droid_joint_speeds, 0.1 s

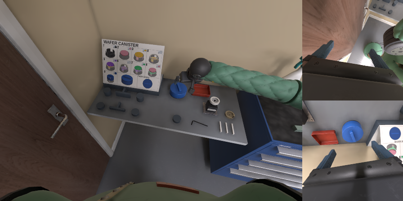R joints 58 56 -73 126 -137 79 67, 696 -225 1044, 49 3 -87, -3 100 1, 110. L joints 150 -6 31 141 33 90 -162, -9 453 1543, 47 19 -86, 0 -98 -22, 110. Torso joints 841. Base. Head -2 52. Camera 134 -5 1594, 62 -2 -79, -3 -100 0

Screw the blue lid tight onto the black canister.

[-0.01, 0.00, -0.01, 0.00, -0.05, -0.01, 0.02, 0.00, 0.00, 0.00, 0.00, 0.00, 0.00, 0.00, 0.00, 0.00, 0.000, 0.000, 0.000, 0.00, 0.00, 0.00]
